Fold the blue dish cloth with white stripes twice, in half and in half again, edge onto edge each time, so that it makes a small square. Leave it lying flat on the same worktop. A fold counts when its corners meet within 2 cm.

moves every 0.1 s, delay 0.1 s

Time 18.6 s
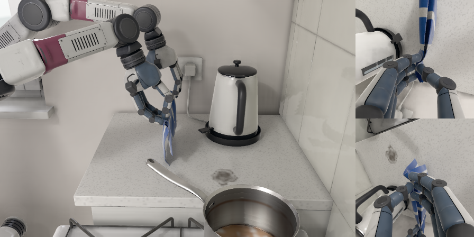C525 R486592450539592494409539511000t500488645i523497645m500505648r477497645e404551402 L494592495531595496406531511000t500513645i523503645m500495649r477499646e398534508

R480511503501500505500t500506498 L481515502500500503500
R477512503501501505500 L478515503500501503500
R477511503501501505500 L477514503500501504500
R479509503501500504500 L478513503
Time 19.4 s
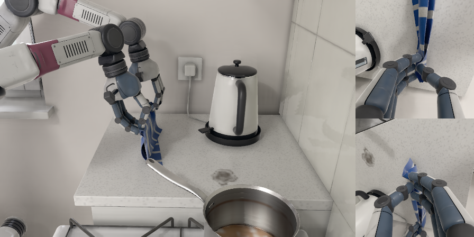C525 R471599452529596495405529512000t500489645i523497645m500506648r477497645e404550394 L479602497524597496404524513000t500513645i523503645m500495648r477499646e390524510

L500500500
hold
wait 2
R500499501 L500499500
hold
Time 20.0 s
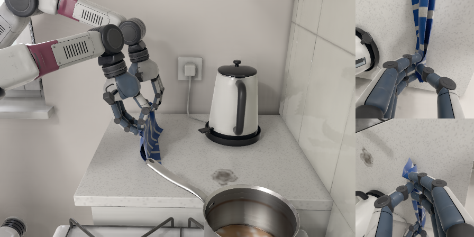C525 R470599452528596496405529512000t500489645i523497645m500506648r477497645e404550393 L479602497523597496404524512000t500513645i523503645m500495648r477499646e390524510

R500499500
hold
hold
hold
R513501501500495498500 L504499501500495500500
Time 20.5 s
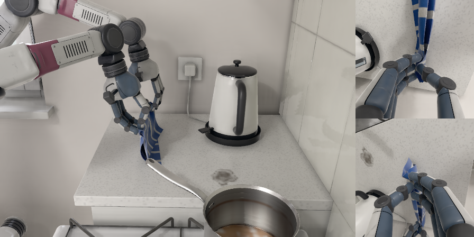C525 R470599452528596496405529512000t500489645i523497645m500506648r477497645e404550393 L479602497523597496404524512000t500513645i523503645m500495648r477499646e390524510

R526502502500489497500 L508499503500489500500
R533504502500485497500 L510500504500485500500
R534505503500483496500 L509500504501484500500
R530505503500485495500 L507499504501485499500
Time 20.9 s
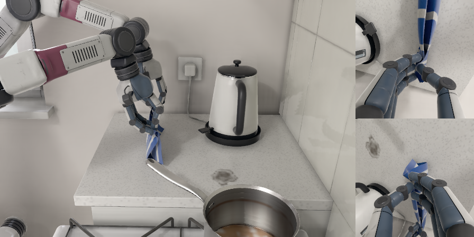C525 R481600453532595501405532497000t500489645i523497645m500506648r477497645e406553397 L482602498523597500403523496000t500513645i523503645m500495648r477499646e391526508

R523505504500489496500 L505500504500489499500
R510507504 L501502505500494500500
R498508504500499501500 L496504505500499501500
R488510502499502503500 L490508503500502502500
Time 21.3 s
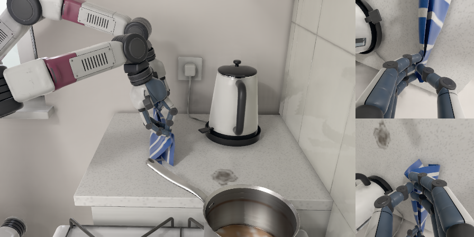C525 R489603455534594505408535484000t500489645i523497645m500506648r477497645e407558402 L484602500523597504404524483000t500513645i523503645m500495648r477499646e393528505

R482512503499503505500 L486511503500503503500
R480514504499502505500 L484514504499502504500
R481515503500501505500 L483515504499501504500
R481517502500500506500 L481517503499500504500
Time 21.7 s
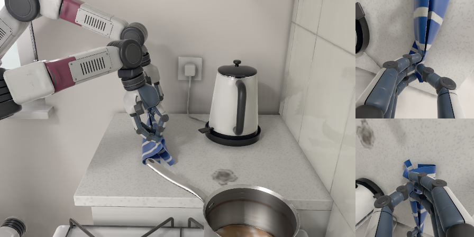C525 R481608456529596503405529487000t500489645i523497645m500506648r477497645e408559400 L478607502519598502403519486000t500513645i523503645m500495648r477499646e391526506

R482518502499499506500 L480518502500499505500
R486516503499498504500 L483517502500498505500
R490511502500498503500 L487513502
R494506501 L493506500499499502500
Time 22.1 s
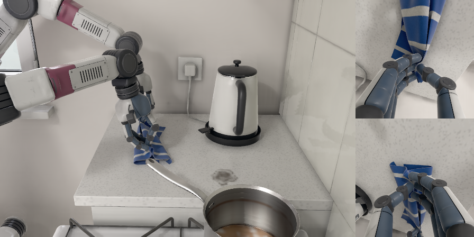C525 R474615457522597503404522485000t500489645i523497645m500506648r477497645e408560397 L470615503513599502402513485000t500513645i523503645m500495648r477499646e390525507

hold
L500501500
hold
L500500500
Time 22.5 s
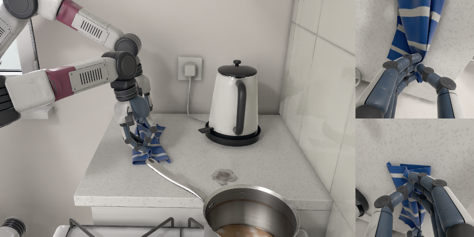C525 R473616457521598503404521484000t500489645i523497645m500506648r477497645e408561396 L469616503512599502402512484000t500513645i523503645m500495648r477499646e390525507

hold
R499499500
R496496500500502500500 L498498500500502500500
R492493499500503500500 L495497500500503501500
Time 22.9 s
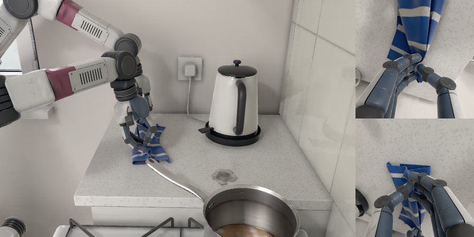C525 R473616457521598503403521485000t500489645i523497645m500506648r477497645e408561396 L469615503512599501402512484000t500513645i523503645m500495648r477499646e390525507

R489491500500503499500 L493496501500503501500
R489493500 L493498501500503501500
R491500500500501500500 L494502501500501501500
R492506500 L494505500500500502500
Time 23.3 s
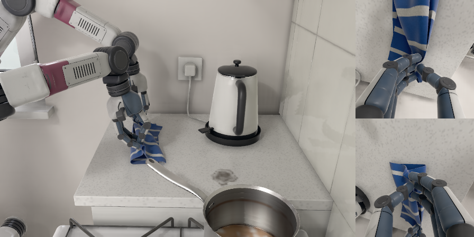C525 R469613457522597502403522488000t500489645i523497645m500506648r477497645e407558393 L466614503511599501401511488000t500513645i523503645m500495648r477499646e388523508

R493511500 L493508500
R494512500 L493509500500499501500
R496511500500499500500 L494507500
R498508499 L496506500
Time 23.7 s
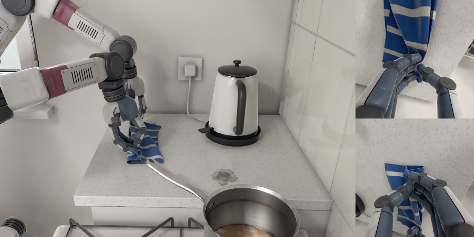C525 R466616457522598502403522488000t500489645i523497645m500506648r477497645e408558391 L464617503509600501401509488000t500513645i523503645m500495648r477499646e388523508

R499504499
hold
hold
R499501500
R497502500500501499500 L499501500500501500500
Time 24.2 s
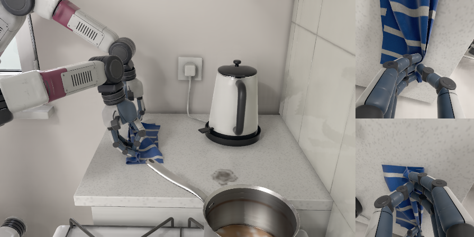C525 R466619457522598502403522487000t500489645i523497645m500506648r477497645e408559390 L463619503509600501401509487000t500513645i523503645m500495648r477499646e388523508

R495503500500502498500 L498502500500502499500
R494503500501503496500 L498502500500502498500
R493504500501503496500 L497503499500503498500
R493503499501502497500
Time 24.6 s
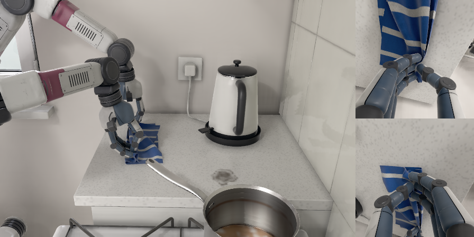C525 R464620457524597502404524489000t500489645i523497645m500506648r477497645e407558389 L462619503510600501401510489000t500513645i523503645m500495648r477499646e387522508

R495503500500502498500 L498502500500502499500
R497501500500501499500
hold
R500500500
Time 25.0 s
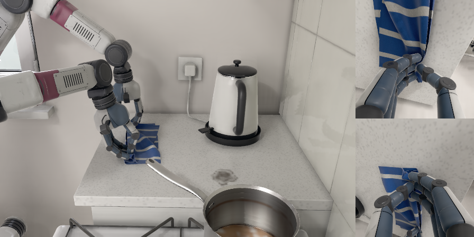C525 R462621457529596502404529493000t500489645i523497645m500506648r477497645e407557387 L461620503512599501401512492000t500513645i523503645m500495648r477499646e386521509

hold
Ri500501500m500493497 Li500500501m500507497
R500499500t500497499i500510502m500502499r500510502 L500499500t500502499i500490502m500498498r500491501
R499497500t500483501i500527503m500519500r500525503 L500498500t500516500i500472503m500486499r500479502
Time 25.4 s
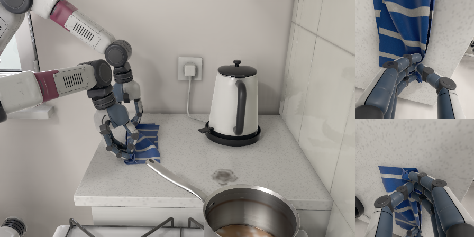C525 R462621457528596502404529493000t500489645i523498645m500506648r477497645e407557387 L461620503512599501401512492000t500513645i523503645m500495648r477499646e386521509

R498496500t500473500i500530501m500524499r500535501 L499496500t500526500i500462501m500474499r500467501
R497495500t500475500i500530499m500528499r500526500 L498494500t500524501r500475501
R497493499500500501500i500518499r500519499 L498493499500500501500t500516500i500482499m500481500r500481500
R497492499500500502500i500511499r500511499 L498491499500500502500i500492499m500488499r500490499
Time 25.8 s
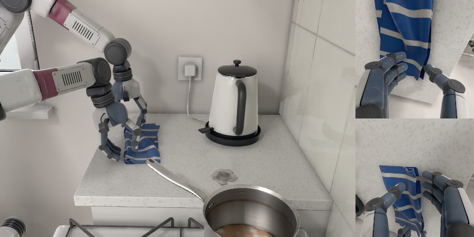C525 R461619457529596502404529493041t500468645i523527647m500527647r477527647e406556386 L461619503512599501401512492040t500532645i523470648m500474647r477472647e385521509

R496490499499500505500i500505500 L498489500500500503500
R494487499499500507500r500503500 L499487500500501503500
R489482494500502507500 L501488499500505504500
R483478485500504506500 L503490497501511504500
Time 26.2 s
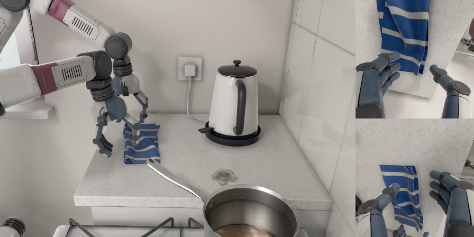C525 R459615457522597501403522492060t500461645i523537647m500538647r477538646e406555387 L460614503508600501401508493059t500540645i523462647m500463647r477462647e385520509

R474473470501506505500 L507491496501522504500
R466470458501509505500 L511491495501532504500
R462469452501511506500 L512493493501538504500
R462472452501511506500 L513495493500540503500
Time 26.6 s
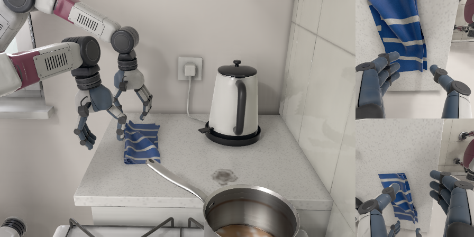C525 R448604446515599501401515502060t500460645i523538647m500538647r477538647e401549375 L463610501502600500403502523060t500540645i523462647m500462646r477462646e388523513

R465478456500510506500 L512498494500538502500
R468484461500509506500 L510500495500536500500
R470488464500509506500 L510503495500537500500
R471490465499509505500 L511504494500537500500
